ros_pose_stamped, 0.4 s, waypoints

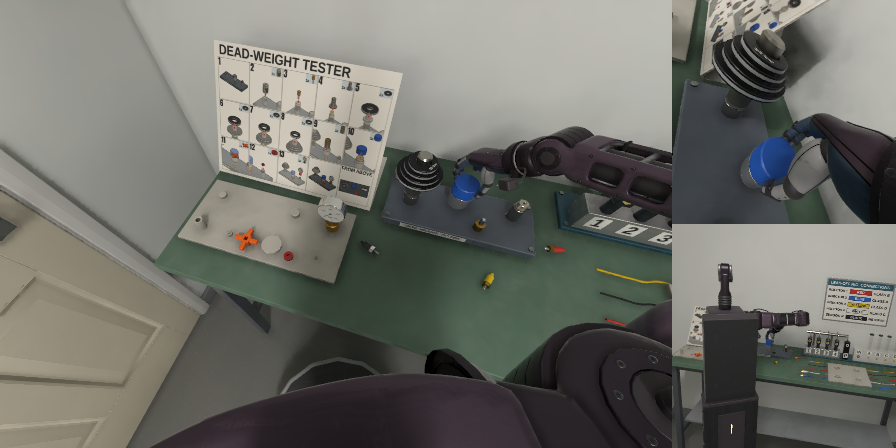R 456 -395 84, 1 1 -100, 96 27 1, 48, tips 13 8 104, 19 70 105, 6 68 105, -9 36 47, -18 35 43. Base. Head -12 58. Camera 117 -18 569, 52 -11 -85, -21 -98 0
pose: {position: {x: 0.4559, y: -0.3947, z: 0.0835}, orientation: {x: 0.606, y: 0.795, z: 0.007, w: 0.003}}
gripper: {position: 0.0481}
thumb: {thumb_x: 0.0131, thumb_y: 0.0080, thumb_z: 0.1044}
index: {index_x: 0.0194, index_y: 0.0698, index_z: 0.1051}
middle: {middle_x: 0.0056, middle_y: 0.0676, middle_z: 0.1051}
ring: {ring_x: -0.0090, ring_y: 0.0358, ring_z: 0.0468}
little: {little_x: -0.0183, little_y: 0.0348, little_z: 0.0431}
base: {forward: 0.0000, left: 0.0000, turn_left: 0.000}
head: {pan: -0.214, tilt: 1.009}

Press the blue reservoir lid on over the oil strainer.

pose: {position: {x: 0.4558, y: -0.3937, z: 0.0763}, orientation: {x: 0.606, y: 0.795, z: 0.008, w: 0.004}}
gripper: {position: 0.0575}
thumb: {thumb_x: 0.0130, thumb_y: 0.0022, thumb_z: 0.1044}
index: {index_x: 0.0198, index_y: 0.0758, index_z: 0.1052}
middle: {middle_x: 0.0055, middle_y: 0.0740, middle_z: 0.1051}
ring: {ring_x: -0.0091, ring_y: 0.0360, ring_z: 0.0464}
little: {little_x: -0.0175, little_y: 0.0334, little_z: 0.0443}
